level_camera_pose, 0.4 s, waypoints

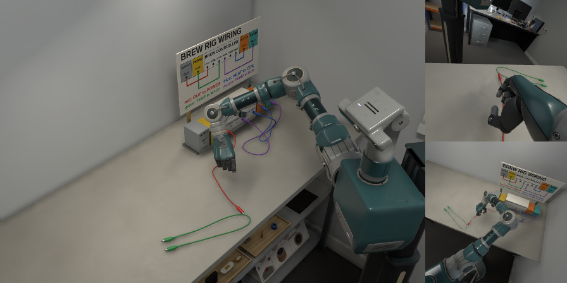R 66 1086 1224, 23 97 3, 12 1 -99, 10, tips 17 29 106, 17 65 108, 6 44 74, -10 40 66, -21 39 59. Base. Camera 1161, -1 62 79, 100 1 0
R517771556523597503512501401010t500500500i500500500m500500500r500500500l500500500 B500500500

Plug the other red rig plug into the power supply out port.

R517772543523597492467500406011t500499499r500500499l501500500
